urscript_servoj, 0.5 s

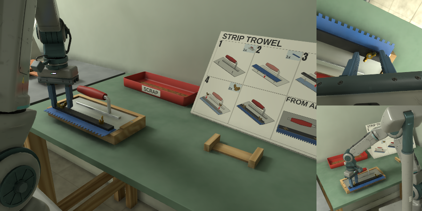R joints -17 17 34 114 -12 52 25, 360 310 57, 0 0 -100, -54 84 0, 42. Torso joints 381. Base. Camera -32 -436 396, 69 60 -40, 66 -75 1
servoj([-0.2923, 0.3042, 0.5960, 1.9850, -0.2100, 0.9148, 0.4310])
rq_move(157)
set_torso([0.381])
set_base([0.000, 0.000, 0.0000])

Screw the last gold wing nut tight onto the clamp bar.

servoj([-0.0742, 0.3668, 0.8747, 1.9851, -0.3460, 0.9467, -0.6637])
set_base([0.000, 0.000, -0.0003])
